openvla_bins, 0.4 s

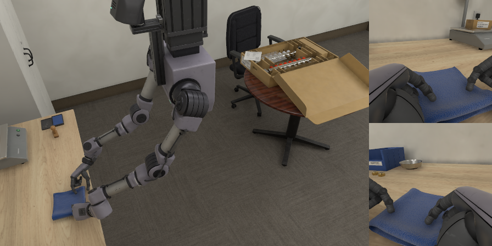R -540 350 1616, 20 98 3, -92 20 -34, 30, tips 15 16 125, 23 77 126, 5 44 74, -11 40 66, -27 38 60. L -506 417 1532, -19 21 96, 97 -9 21, 30, tips 15 -16 124, 23 -77 126, 5 -43 74, -11 -40 66, -27 -38 59. Base. Camera 1322, -4 -76 -65

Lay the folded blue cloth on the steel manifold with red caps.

128 134 133 129 131 124 79 128 128 128 128 128 128 128 128 128 128 128 128 128 128 128 128 134 132 130 131 124 80 128 128 128 128 128 128 128 128 128 128 128 128 128 128 128 128 128 128
